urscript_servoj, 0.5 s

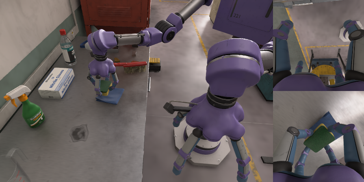R joints 51 11 51 48 -125 -90, 747 -391 80, 3 -5 -100, -59 81 -6, 55, tips 0 -37 179, 55 0 179, 0 38 180, -54 0 179. L joints 74 -6 34 48 -141 141, 787 199 252, -2 8 -100, -13 -99 -8, 195, tips 0 110 179, 110 0 179, 0 -110 179, -110 0 179. Camera 1112 256 702, -51 -54 -67, -73 68 1
servoj([0.8971, 0.1858, 0.8823, 0.8382, -2.1808, -1.5630]) # right
rq_move(183) # right
set_thumb([0.000, -0.037, 0.179]) # right
set_index([0.055, 0.000, 0.179]) # right
set_middle([0.000, 0.038, 0.180]) # right
set_ring([-0.054, 0.000, 0.179]) # right
servoj([1.2923, -0.1105, 0.5914, 0.8408, -2.4599, 2.4688]) # left
rq_move(0) # left
set_thumb([0.000, 0.110, 0.179]) # left
set_index([0.110, 0.000, 0.179]) # left
set_middle([0.000, -0.110, 0.179]) # left
set_ring([-0.110, 0.000, 0.179]) # left

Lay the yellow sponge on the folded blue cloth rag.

servoj([0.8931, 0.1994, 0.8761, 0.8389, -2.1689, -1.5358]) # right
rq_move(202) # right
set_thumb([0.000, -0.035, 0.179]) # right
set_index([0.052, 0.000, 0.179]) # right
set_middle([0.000, 0.035, 0.179]) # right
set_ring([-0.052, 0.000, 0.179]) # right
servoj([1.2934, -0.1108, 0.5893, 0.8395, -2.4590, 2.4682]) # left
